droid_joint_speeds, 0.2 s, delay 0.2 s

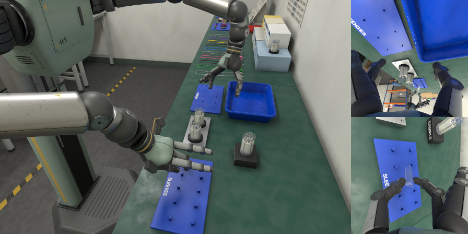R joints 83 69 -102 118 -38 -17 125, 558 -246 85, 49 32 -81, 86 -4 51, 15, tips 0 -17 145, 23 99 133, 0 15 147, -23 95 135. L joints 96 25 -115 54 -71 39 -81, 643 201 106, -15 -34 -93, 92 -39 0, 105, tips 0 62 145, 23 -102 129, 0 -61 147, -23 -102 129. Torso joints 726. Base. Camera 664 -664 568, -21 79 -58, 97 24 -3

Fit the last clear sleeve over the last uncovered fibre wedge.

[0.16, -0.27, 0.02, -0.15, -0.45, 0.09, 0.04, 1.00, 0.000, 0.000, 0.000, 0.000, 0.000, 0.000, 0.000, 0.000, 0.000, 0.000, 0.000, 0.000, 0.00, 0.00, 0.00, 0.01, 0.00, 0.00, 0.00, 0.16, 0.000, 0.000, 0.000, 0.000, 0.000, 0.000, 0.000, 0.000, 0.000, 0.000, 0.000, 0.000, 0.000, 0.000, 0.000, 0.00]
